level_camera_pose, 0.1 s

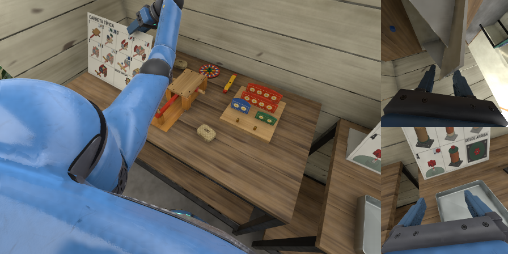R 598 526 53, 55 57 61, 75 0 -67, 94. L -243 374 772, -81 56 16, -48 -49 -73, 44. Base. Head 32 55. Camera 633, 0 82 57, 100 0 0
R650632263555557561575500433094 L439593443419556516452451427044 B500500500 E500500

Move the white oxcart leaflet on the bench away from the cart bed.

L439593443418555516453451427004
